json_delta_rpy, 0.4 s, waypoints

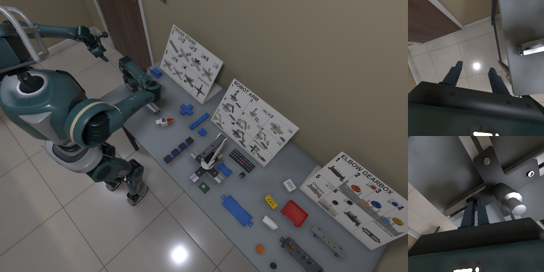R 454 44 61, 0 1 -100, -53 -85 -1, 8. L 494 276 169, 34 4 -94, -62 -74 -26, 60. Base. Camera -97 -740 1158, 41 20 -89, 53 -85 5

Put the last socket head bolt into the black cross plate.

{"right": {"position": {"x": 0.4, "y": -0.8, "z": 0.3}, "rotation": {"roll": 0.0, "pitch": 0.1, "yaw": 0.1}, "grip": 0.21}, "left": {"position": {"x": 0.0, "y": -0.5, "z": 0.3}}, "base": {"forward": 0.1, "left": 0.2, "turn_left": 0.0}}
